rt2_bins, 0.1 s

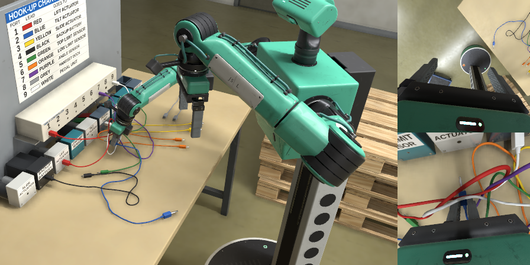R 614 -400 842, 28 -19 -94, -58 -82 -1, 15. L 505 319 1404, 0 0 -100, 0 -100 0, 110. Base. Camera 752 1182 1968, -25 -79 -56, -96 25 8

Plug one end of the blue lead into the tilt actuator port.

0 134 121 128 128 128 128 255 128 128 128 128 128 128 0 128 128 128
